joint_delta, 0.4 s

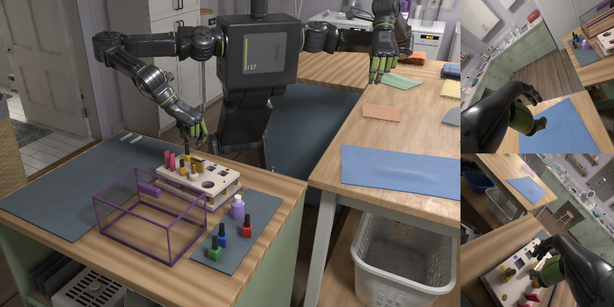R joints 51 93 -57 119 116 -55 -45, 350 -318 154, -1 3 -100, 46 89 2, 24, tips 15 27 124, 23 67 126, 7 66 125, -10 40 66, -21 39 59. L joints 77 68 -41 124 88 -91 29, 400 249 325, 1 0 -100, -91 42 -1, 32, tips 15 -23 124, 24 -70 125, 7 -70 125, -10 -41 66, -21 -39 60. Torso joints 471. Base. Camera 1366 -479 698, -83 23 -50, 26 96 1

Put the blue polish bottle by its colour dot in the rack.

R533366532456314474762501t500499500i500500500m500501500r500500500l500500500 Lt500500500i500501500m500501500r500500500l500500500 B500500500
